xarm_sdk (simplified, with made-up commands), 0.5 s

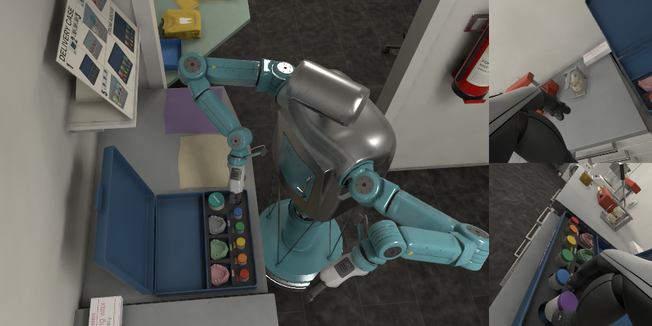R 341 -41 73, 0 -1 -100, 63 78 -1, 23, tips 15 27 124, 21 65 125, 4 65 125. L 330 416 339, 0 0 -100, -100 0 0, 96, tips 15 12 123, 21 -106 124, 4 -106 125. Base. Camera 724 604 1454, -29 -46 -84, -88 48 4
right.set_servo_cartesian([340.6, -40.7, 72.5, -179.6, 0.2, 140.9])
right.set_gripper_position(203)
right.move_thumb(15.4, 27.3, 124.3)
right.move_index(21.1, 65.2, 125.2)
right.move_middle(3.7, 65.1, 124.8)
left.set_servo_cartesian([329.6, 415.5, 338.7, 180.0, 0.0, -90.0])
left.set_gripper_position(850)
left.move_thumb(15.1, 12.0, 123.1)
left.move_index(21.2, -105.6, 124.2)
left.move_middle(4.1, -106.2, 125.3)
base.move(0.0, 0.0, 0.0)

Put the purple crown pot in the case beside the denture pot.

right.set_servo_cartesian([340.5, -41.2, 68.8, -179.7, 0.2, 141.4])
right.set_gripper_position(67)
right.move_thumb(16.4, 41.5, 120.2)
right.move_index(21.0, 56.3, 122.2)
right.move_middle(3.8, 60.9, 123.1)
left.set_servo_cartesian([329.3, 415.5, 338.7, 180.0, 0.0, -90.0])
base.move(0.1, 0.0, 0.0)
